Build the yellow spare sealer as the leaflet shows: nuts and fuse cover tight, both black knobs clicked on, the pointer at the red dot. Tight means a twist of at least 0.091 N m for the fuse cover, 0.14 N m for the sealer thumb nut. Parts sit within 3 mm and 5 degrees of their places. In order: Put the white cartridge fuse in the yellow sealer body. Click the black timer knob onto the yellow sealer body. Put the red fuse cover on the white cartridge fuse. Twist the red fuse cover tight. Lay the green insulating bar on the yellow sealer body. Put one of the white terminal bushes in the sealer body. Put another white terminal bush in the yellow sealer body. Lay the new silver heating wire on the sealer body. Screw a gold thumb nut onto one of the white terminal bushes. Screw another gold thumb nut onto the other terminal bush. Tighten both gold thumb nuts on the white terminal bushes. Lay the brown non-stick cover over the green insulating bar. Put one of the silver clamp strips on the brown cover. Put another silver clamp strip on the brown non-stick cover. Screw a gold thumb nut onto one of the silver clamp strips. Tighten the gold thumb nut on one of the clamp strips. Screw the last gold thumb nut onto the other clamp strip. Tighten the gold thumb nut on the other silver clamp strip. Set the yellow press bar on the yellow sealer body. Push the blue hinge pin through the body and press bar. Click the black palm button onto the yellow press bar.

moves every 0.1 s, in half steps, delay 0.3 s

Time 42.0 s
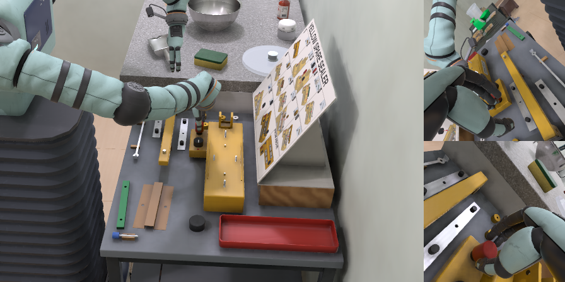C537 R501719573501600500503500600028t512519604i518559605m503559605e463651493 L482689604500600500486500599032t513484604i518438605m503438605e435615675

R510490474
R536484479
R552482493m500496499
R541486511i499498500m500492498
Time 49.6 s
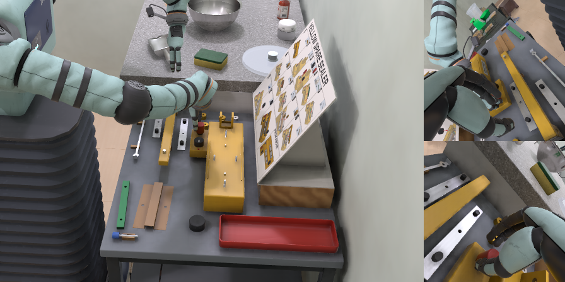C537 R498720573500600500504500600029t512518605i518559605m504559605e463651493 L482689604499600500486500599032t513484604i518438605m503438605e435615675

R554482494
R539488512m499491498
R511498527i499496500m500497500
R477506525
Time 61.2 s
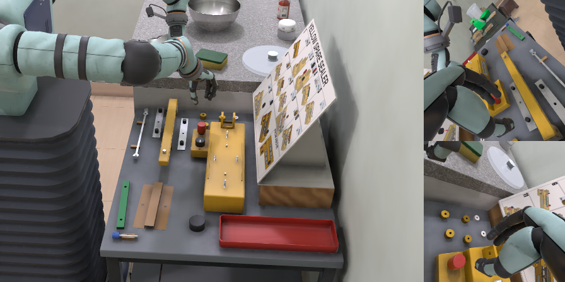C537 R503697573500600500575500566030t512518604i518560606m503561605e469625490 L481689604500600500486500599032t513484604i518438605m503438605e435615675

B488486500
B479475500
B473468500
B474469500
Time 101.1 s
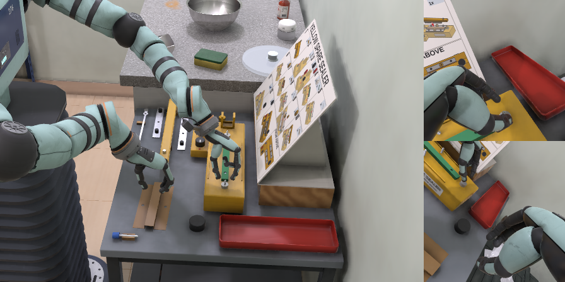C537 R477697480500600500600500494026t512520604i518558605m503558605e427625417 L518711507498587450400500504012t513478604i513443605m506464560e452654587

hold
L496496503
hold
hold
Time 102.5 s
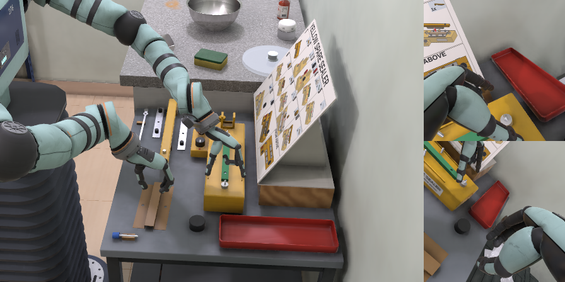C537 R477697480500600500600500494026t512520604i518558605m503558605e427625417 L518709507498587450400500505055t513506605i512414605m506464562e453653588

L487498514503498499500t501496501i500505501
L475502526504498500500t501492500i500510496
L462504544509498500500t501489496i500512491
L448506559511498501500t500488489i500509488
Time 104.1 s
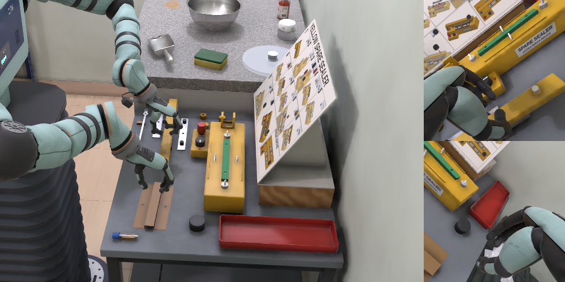C537 R477697480500600500600500494026t512520604i518558605m503558605e427625417 L476718558501599484400500496008t514475591i515446592m506464562e438657634

L449528556515498501500t500499500i500499500
L466536535510498502500t500500499i500501500
L483534518t500498499i500503499m500500499
L495526506502500501500t500498500i500500501m501500500
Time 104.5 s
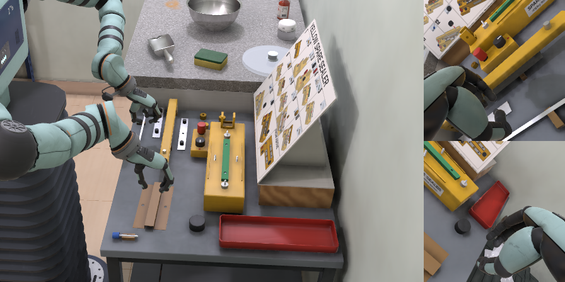C537 R477697480500600500600500494026t512520604i518558605m503558605e427625417 L462722575501600496400501493008t514476590i515448591m505464562e429656646

L497512501i500501500
Lt500499501i500498501
Li500499500
hold
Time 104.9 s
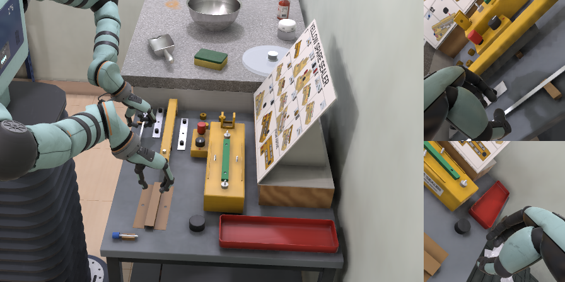C537 R477697480500600500600500494026t512520604i518558605m503558605e427625417 L459729579500600500400500493006t514475590i515448591m505464562e425659647

hold
Lm499500500
L500498500
L501498498
hold
L498498499
hold
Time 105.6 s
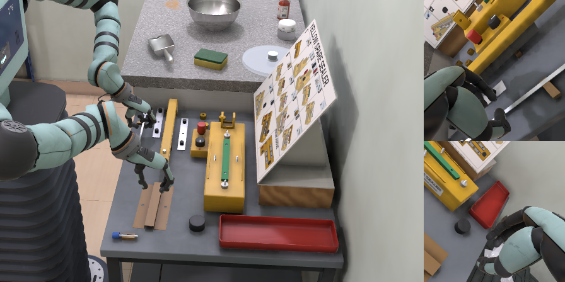C537 R477697480500600500600500494026t512520604i518558605m503558605e427625417 L459729579500600500400500493006t514474591i515447592m505464562e425659647

hold
L496508500
L494518499
L496518500503500499500
L497514501
L497508501
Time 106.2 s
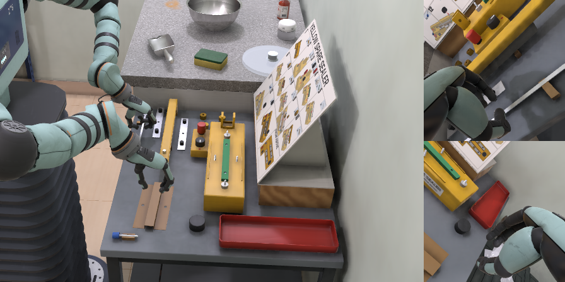C537 R477697480500600500600500494026t512520604i518558605m503558605e427625417 L459730578500600499400500493006t514474591i515447592m505464562e425660646

hold
hold
hold
Lt500495500i500505500
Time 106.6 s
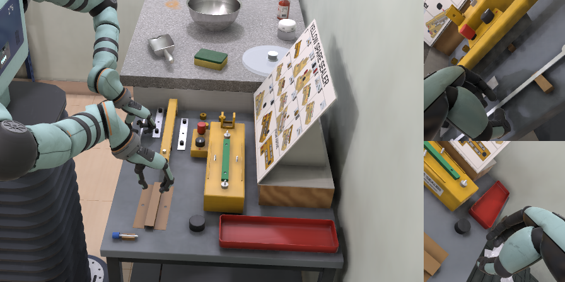C537 R477697480500600500600500494026t512520604i518558605m503558605e427625417 L458734578500600501400500493006t514474591i515447592m505464562e424662645

hold
Li500505500
Lt500497500i501505500
Li501505500
Lt500497500i501505500
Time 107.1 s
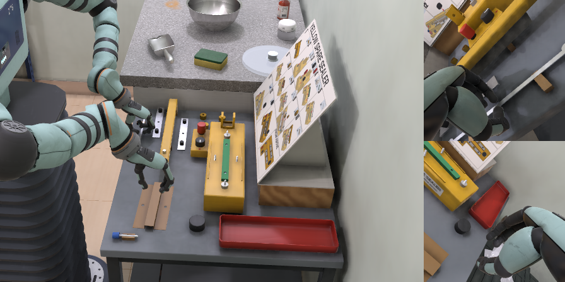C537 R477697480500600500600500494026t512520604i518558605m503558605e427625417 L458734578500600501400500493000t514470591i515451592m505464562e424662645

Lt500496499i500504499
Lt500500499i500502499
Lt501497497i501504497m500500499
Lt501496497i501505496m500500497
hold
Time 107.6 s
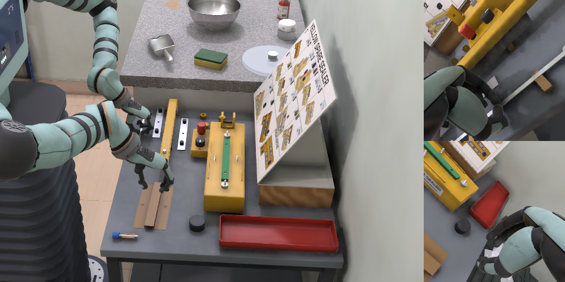C537 R477697480500600500600500494026t512520604i518558605m503558605e427625417 L458734578500600501400500493000t514468591i516455593m505464562e424662645

Lm501500497
L500492500t501494498i501505498m500500497
L500480500e507486503
L497466501t501494497m500500497e508480506
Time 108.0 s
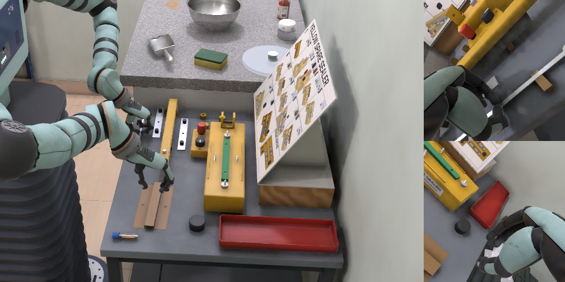C537 R477697480500600500600500494026t512520604i518558605m503558605e427625417 L458734579500600501400500493000t514469591i516456592m505464560e424662645

L497452501e507476512
L500438500e509472513
L504424497t501494496m500499498e513466510
L520422485499500502500e525466499
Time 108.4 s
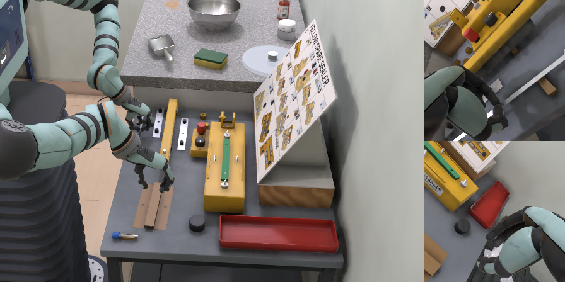C537 R477697480500600500600500494026t512520604i518558605m503558605e427625417 L458730579500600501400500493000t515469591i516456592m505464556e425659646

L542430467e543472478
L562450452500500504500
L578476442499502506500
L584492438499502506500
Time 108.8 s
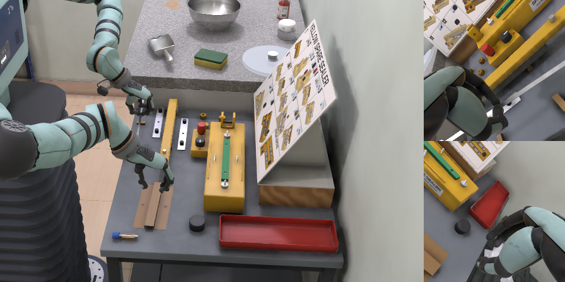C537 R477697480500600500600500494026t512520604i518558605m503558605e427625417 L460715577500600500400500493000t515469591i516457592m505463554e428653648

L584496438499500506500
L582496439499502506500
L582494439497502505500e543494427
L582494439498500504500e538492423
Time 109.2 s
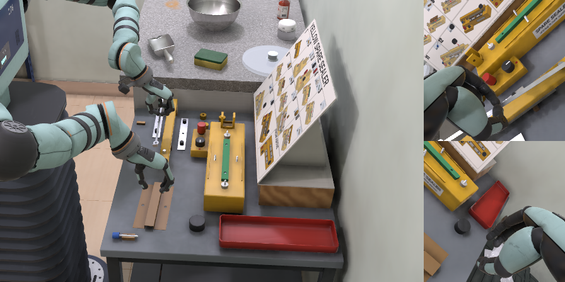C537 R477697480500600500600500494026t512520604i518558605m503558605e427625417 L477709565495600500400496494000t515469591i516457592m505463554e440651636

L582496439498500504500e533494416
L580498443498502504500
L575498445498502504500
L567498452
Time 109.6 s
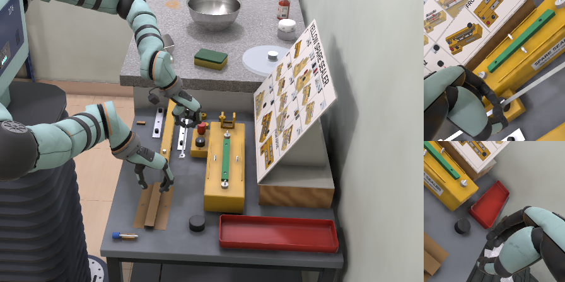C537 R477697480500600500600500494026t512520604i518558605m503558605e427625417 L495709551490599500401490494000t515469591i516457592m505463554e450650620

L559498459500500500500
L546502469500500500500
L533512478498500499500
L520516490
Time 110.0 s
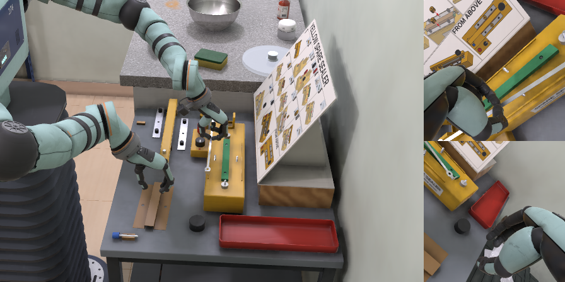C537 R477697480500600500600500494026t512520604i518558605m503558605e427625417 L511709539485599499401485495000t515469591i516457592m505463554e455648601

L508516497
L501512503
hold
L496500503
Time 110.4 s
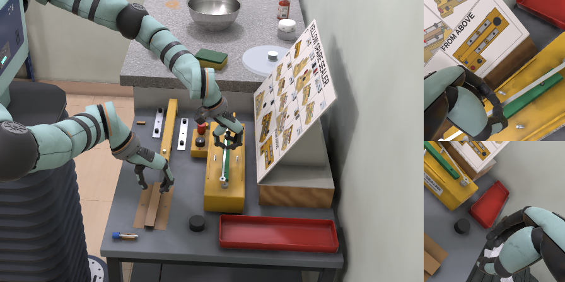C537 R477697480500600500600500494026t512520604i518558605m503558605e427625417 L520711533484599499401484495000t515469591i516457592m505463554e455648588

hold
hold
hold
L498496504
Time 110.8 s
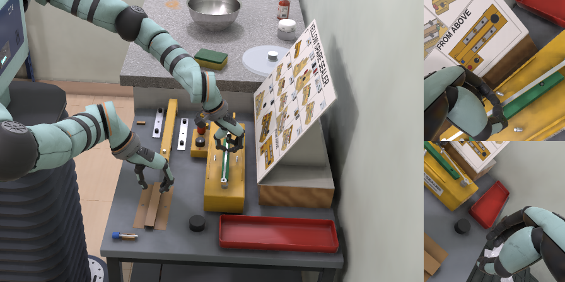C537 R477697480500600500600500494026t512520604i518558605m503558605e427625417 L520713533485599499401485495000t515469591i516456592m505463554e454649587

L497496505
hold
hold
L496496503
hold
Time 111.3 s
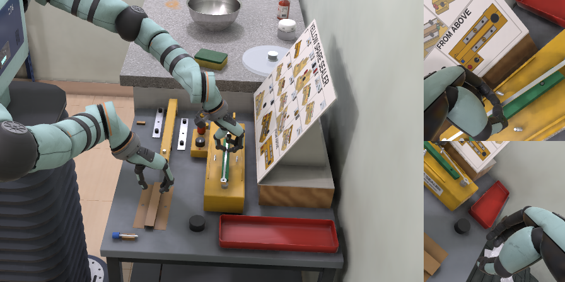C537 R477697480500600500600500494026t512520604i518558605m503558605e427625417 L520713533485599499401485495000t515469591i516456592m505463554e454649587

hold
L496496503497500501500
L496496503493498501500
L498496504491498500500
L498496504491496500500
L498496504491496500500
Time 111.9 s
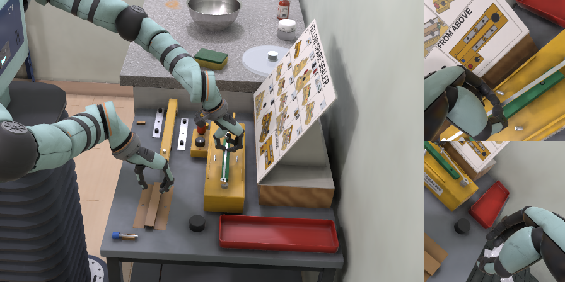C537 R477697480500600500600500494026t512520604i518558605m503558605e427625417 L520713533484599497401484495000t515469591i516456592m505463554e454649588

L498496504493498501500
hold
hold
L497500501496500500500
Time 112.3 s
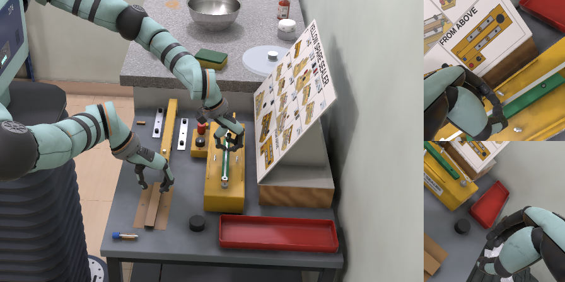C537 R477697480500600500600500494026t512520604i518558605m503558605e427625417 L520713533484598491402484494000t515469591i516456592m505463554e454650590

L497504501494500499500
L497504501494498499500
L498504504496498500500
hold
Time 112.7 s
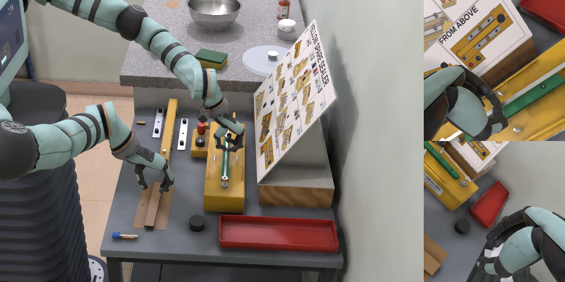C537 R477697480500600500600500494026t512520604i518558605m503558605e427625417 L520713533484598488402483494000t515469591i516456592m505463554e454650591

L497498501498500499500
hold
hold
hold
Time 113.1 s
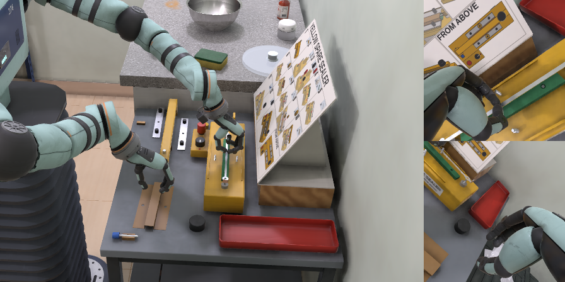C537 R477697480500600500600500494026t512520604i518558605m503558605e427625417 L520714533484598485402483494000t515469591i516456592m505463554e454651592

L496498503
L496498505502500501500
L496498503
L497500501
L497502501
L496502503
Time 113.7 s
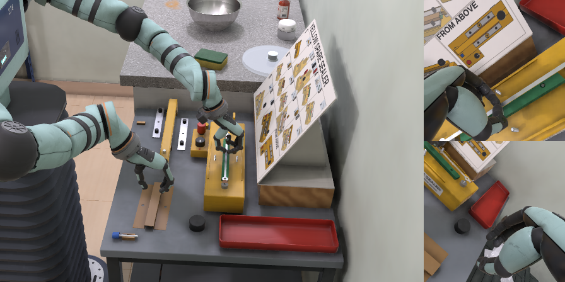C537 R477697480500600500600500494026t512520604i518558605m503558605e427625417 L520715533484598486402483494000t515469591i516456592m505463554e454651592

L496502503
L496502503
L496502503
L497502501
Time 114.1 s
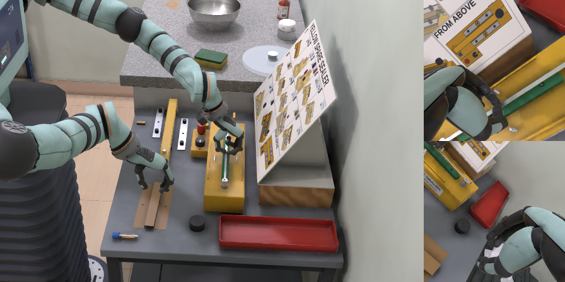C537 R477697480500600500600500494026t512520604i518558605m503558605e427625417 L520716533484598486402483494000t515469591i516456592m505463554e453652591

L497500501
hold
L498498504
hold
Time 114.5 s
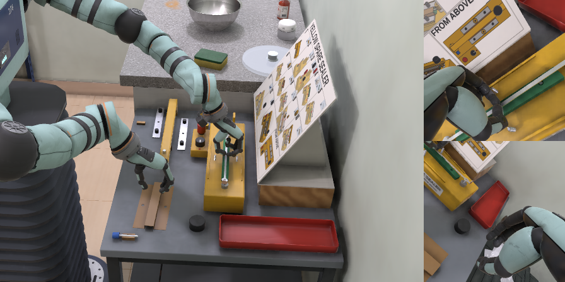C537 R477697480500600500600500494026t512520604i518558605m503558605e427625417 L520717533484598486402482494000t515469590i516456592m505463554e453652591

hold
L497490501
L497486501
L496486503
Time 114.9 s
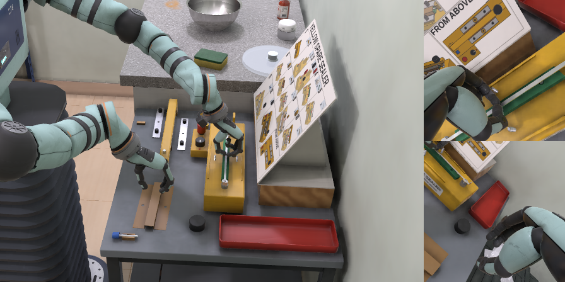C537 R477697480500600500600500494026t512520604i518558605m503558605e427625417 L520717533484598486402483494000t515469590i516456592m505463554e453653591

L496488503
hold
hold
L497496501
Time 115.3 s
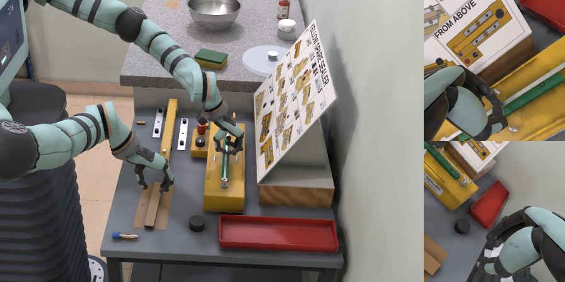C537 R477697480500600500600500494026t512520604i518558605m503558605e427625417 L520715533484598486402483493000t515469590i516456592m505463554e453652591

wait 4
L498494504503498499500
hold
L497494501
hold
hold
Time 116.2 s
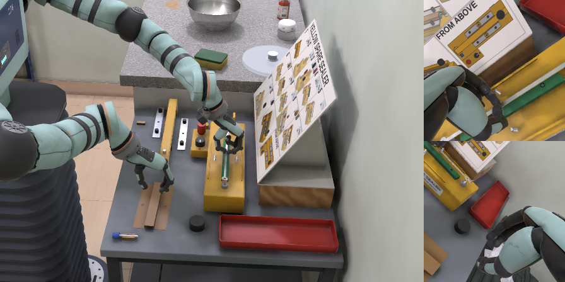C537 R477697480500600500600500494026t512520604i518558605m503558605e427625417 L520715533484598487402483493000t515469590i516456592m505463554e454651591

hold
L498496504502500501500
L498498504503500499500
hold
L497498501
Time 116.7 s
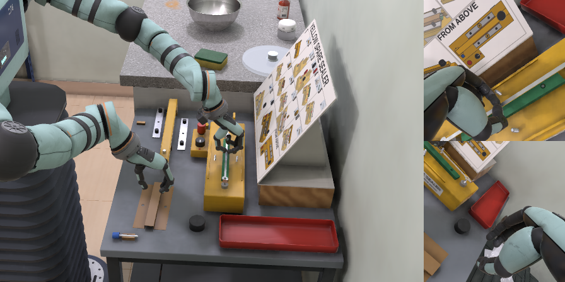C537 R477697480500600500600500494026t512520604i518558605m503558605e427625417 L520714533484598487402483492000t515469590i516456592m505463554e454651591

L497500501
L496502503t501495498i501505497m500499499
L496502503
L499502502
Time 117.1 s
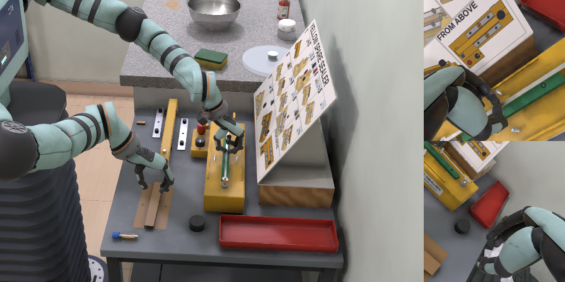C537 R477697480500600500600500494026t512520604i518558605m503558605e427625417 L520715533484598488402483492000t515469590i516456592m505463554e454651591

L499504502
L496502503
L496500503
hold
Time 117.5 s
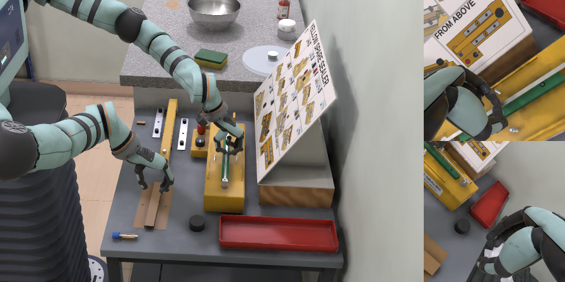C537 R477697480500600500600500494026t512520604i518558605m503558605e427625417 L520716533484598488402483492000t515469591i516456592m505462553e453652590

L497498501
hold
hold
L496498503
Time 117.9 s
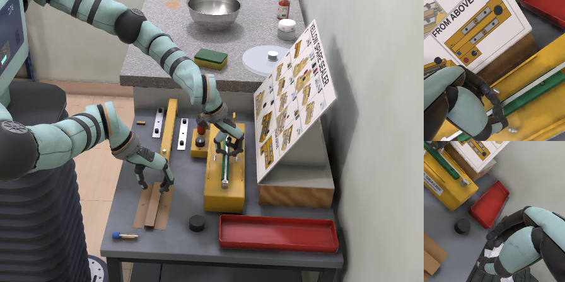C537 R477697480500600500600500494026t512520604i518558605m503558605e427625417 L520717533484598488402483492000t515469591i516456592m505462553e453652590

L496500503
L498502504
L499502502
hold
L497496501
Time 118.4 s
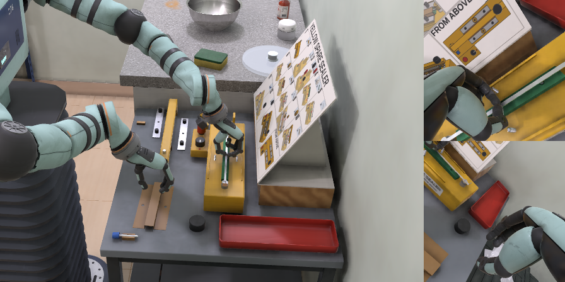C537 R477697480500600500600500494026t512520604i518558605m503558605e427625417 L520717533484598488402483492000t515469591i516456592m505462553e453652590

hold
hold
hold
hold
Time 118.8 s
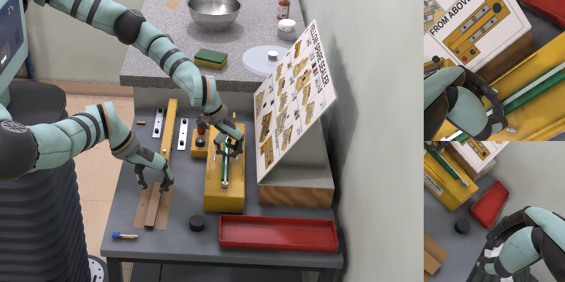C537 R477697480500600500600500494026t512520604i518558605m503558605e427625417 L520718533484598488402484492000t515469591i516457592m505462553e453653589

hold
Lt500496498i500503498
Lt500499500i500501500
Lt500501500i500499500
Lt500502500i500498500
Lt500503500i500497500
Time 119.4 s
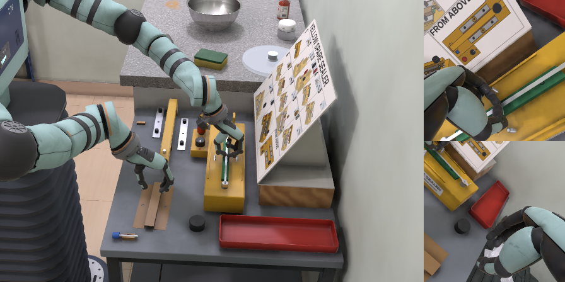C537 R477697480500600500600500494026t512520604i518558605m503558605e427625417 L520718533484598488402484492000t515469591i516457592m505462553e453653589

Lt500503500i500496501
Lt500504500i499492501m500501502
Lt500501499i499491500m500500505
Li498491500m500500505
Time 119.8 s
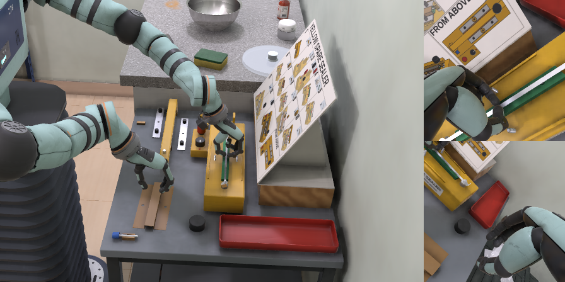C537 R477697480500600500600500494026t512520604i518558605m503558605e427625417 L520718533484598488402484492000t514471591i516456592m505462553e453653589

Li498492501m500500505
L500494500i499494501
L496482500m500501504
L490464502501500498500
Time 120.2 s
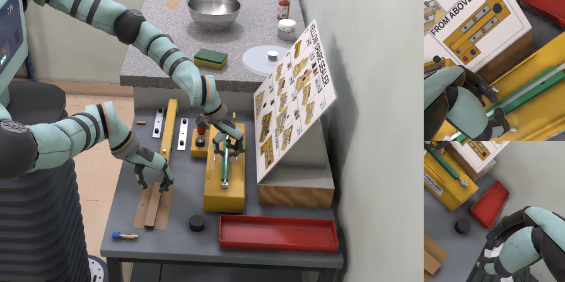C537 R477697480500600500600500494026t512520604i518558605m503558605e427625417 L520717533485598488402484492004t514473590i515450591m505462557e453653589

L480446504504504495500i500503500
L470430503505508494500i500504500m500500501
L461414504507510490500
L457406502508510488500i500502500
